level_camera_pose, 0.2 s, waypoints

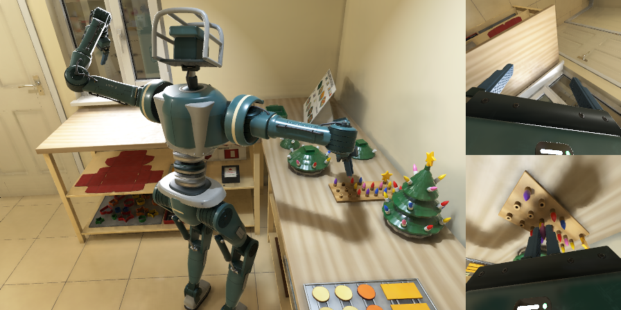R 459 745 1078, 25 95 -21, 55 4 83, 11. L -664 297 1490, -51 77 39, -66 -64 40, 110. Base. Camera 835, -2 51 86, 100 5 0
R615686519525595479555504583011 L334574622449577539434436540110 B500500500

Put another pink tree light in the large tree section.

R620685532520595478545511589008 L334574623
